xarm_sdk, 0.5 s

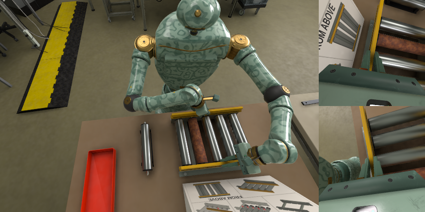R 418 90 906, -7 56 -82, 99 12 0, 11. L 676 129 908, 7 -59 -81, -99 -12 0, 11. Base. Camera 781 -137 1583, -50 -3 -87, -2 100 -2
right.set_servo_cartesian([417.9, 89.8, 906.4, -179.8, -34.6, 97.0])
right.set_gripper_position(87)
left.set_servo_cartesian([675.7, 128.9, 908.3, 179.8, -36.4, -82.8])
left.set_gripper_position(87)
base.move(0.0, 0.0, 0.0)

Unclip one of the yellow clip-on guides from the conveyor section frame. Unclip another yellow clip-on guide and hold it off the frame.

right.set_servo_cartesian([436.1, 57.0, 937.3, -179.7, -34.5, 85.1])
right.set_gripper_position(0)
left.set_servo_cartesian([660.1, 158.5, 993.5, 179.8, -36.4, -82.8])
left.set_gripper_position(0)
base.move(-0.1, 0.0, 0.0)
